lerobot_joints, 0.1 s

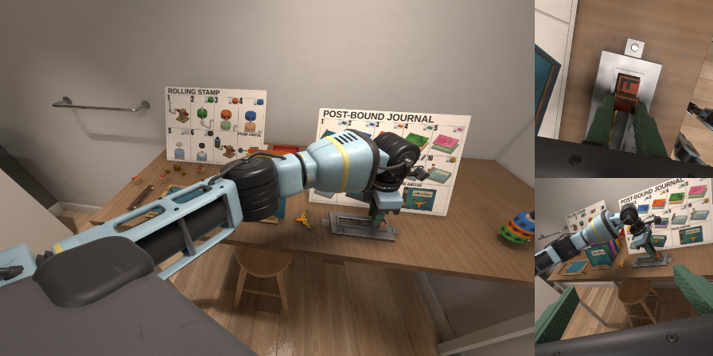R joints 30 49 63 143 -60 87 12, 295 -319 319, 62 73 -28, 71 -68 -21, 110. L joints 107 -5 -74 45 -104 86 -20, 626 -50 43, 5 -16 -99, -93 -37 1, 23. Torso joints 406. Base. Head 30 40. Camera 187 43 463, 67 38 -64, 50 -87 0
{"right_j1.pos": 30.4, "right_j2.pos": 49.1, "right_j3.pos": 62.9, "right_j4.pos": 143.0, "right_j5.pos": -59.9, "right_j6.pos": 87.0, "right_j7.pos": 12.5, "right_grip.pos": 100, "left_j1.pos": 107.2, "left_j2.pos": -5.2, "left_j3.pos": -74.5, "left_j4.pos": 44.9, "left_j5.pos": -104.3, "left_j6.pos": 85.8, "left_j7.pos": -20.2, "left_grip.pos": 21, "t1.pos": 405.9, "forward.pos": 0.0, "left.pos": 0.0, "turn_left.pos": 0.0, "pan.pos": 30.0, "tilt.pos": 39.8}

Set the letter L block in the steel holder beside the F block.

{"right_j1.pos": 30.4, "right_j2.pos": 49.1, "right_j3.pos": 62.9, "right_j4.pos": 143.0, "right_j5.pos": -59.9, "right_j6.pos": 87.0, "right_j7.pos": 12.5, "right_grip.pos": 100, "left_j1.pos": 107.1, "left_j2.pos": -5.2, "left_j3.pos": -74.8, "left_j4.pos": 45.3, "left_j5.pos": -104.7, "left_j6.pos": 85.5, "left_j7.pos": -20.4, "left_grip.pos": 0, "t1.pos": 405.9, "forward.pos": 0.0, "left.pos": 0.1, "turn_left.pos": 0.0, "pan.pos": 29.9, "tilt.pos": 39.9}
